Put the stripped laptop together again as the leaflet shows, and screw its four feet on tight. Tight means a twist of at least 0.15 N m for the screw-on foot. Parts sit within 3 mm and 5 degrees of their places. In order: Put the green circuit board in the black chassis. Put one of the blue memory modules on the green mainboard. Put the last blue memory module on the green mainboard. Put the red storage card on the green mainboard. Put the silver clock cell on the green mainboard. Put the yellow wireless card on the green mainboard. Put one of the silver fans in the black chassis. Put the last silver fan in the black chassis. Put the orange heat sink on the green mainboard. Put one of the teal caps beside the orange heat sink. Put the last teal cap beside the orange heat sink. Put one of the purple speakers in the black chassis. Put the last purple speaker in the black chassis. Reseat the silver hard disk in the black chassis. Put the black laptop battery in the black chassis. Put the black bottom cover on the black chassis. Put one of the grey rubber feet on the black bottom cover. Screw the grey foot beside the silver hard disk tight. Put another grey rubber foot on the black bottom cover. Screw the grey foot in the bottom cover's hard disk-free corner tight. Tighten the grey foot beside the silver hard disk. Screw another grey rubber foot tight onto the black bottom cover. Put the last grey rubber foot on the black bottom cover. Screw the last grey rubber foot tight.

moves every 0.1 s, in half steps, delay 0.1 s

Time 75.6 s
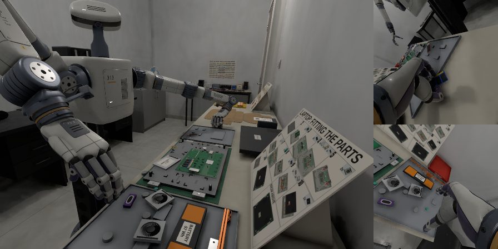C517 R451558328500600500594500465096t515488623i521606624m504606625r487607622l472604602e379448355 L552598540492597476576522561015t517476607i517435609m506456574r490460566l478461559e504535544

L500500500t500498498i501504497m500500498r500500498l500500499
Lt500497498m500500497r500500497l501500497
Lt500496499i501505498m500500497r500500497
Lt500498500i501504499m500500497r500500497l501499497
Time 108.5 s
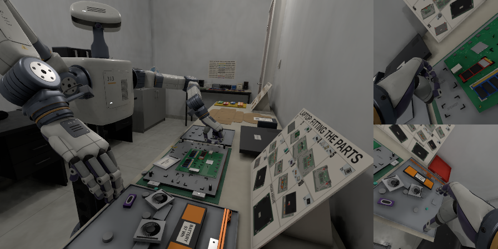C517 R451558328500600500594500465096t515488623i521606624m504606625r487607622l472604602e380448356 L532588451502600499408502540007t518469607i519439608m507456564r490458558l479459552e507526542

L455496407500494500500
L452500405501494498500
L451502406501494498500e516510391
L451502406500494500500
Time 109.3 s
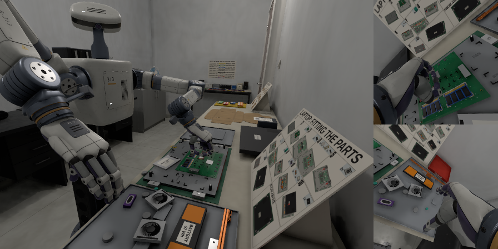C517 R451558328500600500594500465096t515488623i521606624m504606625r487607622l472604602e380448357 L513588412502600500406502533007t518469607i519439608m507456564r490458558l479459552e511531499

L480530465
L493528486
L498518496
hold
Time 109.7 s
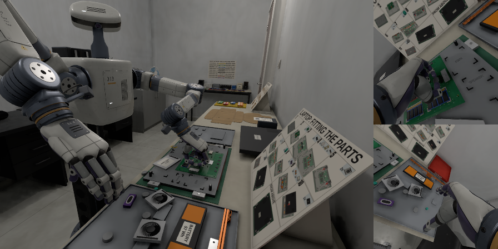C517 R451558328500600500594500465096t515488623i521606624m504606625r487607622l472604602e380448357 L509594406502600500406502533007t518469607i519439608m507456564r490458558l479459552e509535493

L500502500
hold
L502500501500498500500
hold
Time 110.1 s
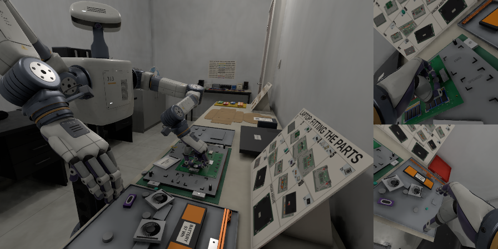C517 R451558328500600500594500465096t515488623i521606624m504606625r487607622l472604602e379448357 L509595405502600500406502533007t518469607i519439608m507456564r490458558l479459552e509535493

L500500500
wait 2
L503502500
L506504500
L504504501
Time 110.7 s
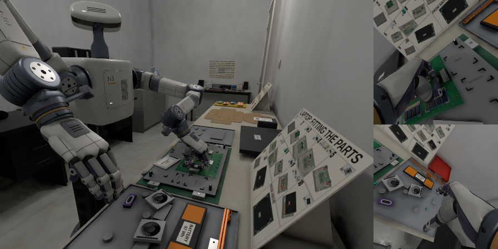C517 R451558328500600500594500465096t515488623i521606624m504606625r487607622l472604602e379448357 L510595405502600500405502533007t518469607i519439608m507456564r490458558l479459552e509535493

L502504501
L499506502
L500506500e500496500
L500500500
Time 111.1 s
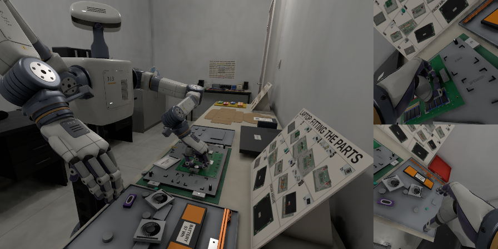C517 R451558328500600500594500465096t515488623i521606624m504606625r487607622l472604602e379448356 L510595406502600500405502533006t518469606i519439608m507456564r490458558l479459552e509535493

hold
hold
hold
hold
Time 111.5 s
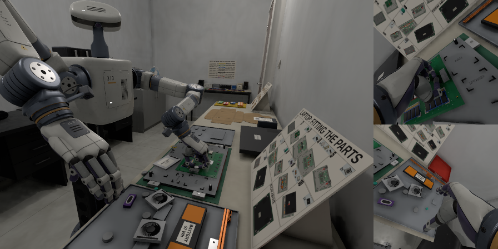C517 R451558328500600500594500465096t515488623i521606624m504606625r487607622l472604602e379448356 L510595406502600500405502533006t518469606i519439608m507456564r490458558l479459552e509535493

hold
Li500504499
Lt500499499i500502499
L499500502t500501500i500499500
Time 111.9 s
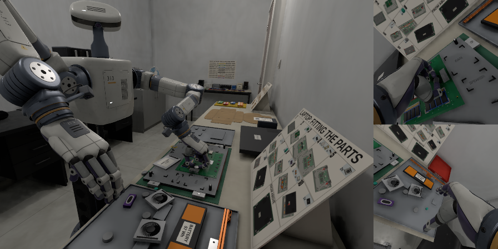C517 R451558328500600500594500465096t515488623i521606624m504606625r487607622l472604602e379448356 L510595406502600500405502533006t518469607i518439608m507456564r490458558l479459552e509535493

Lt500503501i500497500
Lt500506501i500495500
Lt500504500i500495500m500500502r500500501l500500501
Lm500501503r500500502
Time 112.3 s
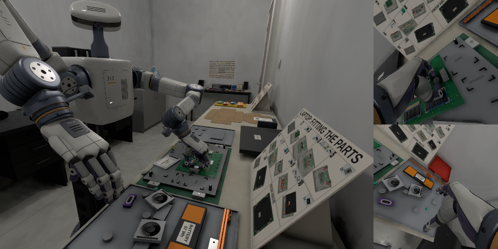C517 R451558328500600500594500465096t515488623i521606624m504606625r487607622l472604602e379448356 L510595406502600500405502533013t518473607i518435608m507456565r490458558l479459553e509535493

Li499498500m500501505r500501504l500500502
Lr500501504l500500502
L500498500t499500500m500500504r500501504l500500503
L501494498t499496500i500504500m500500505r500500505l500502505
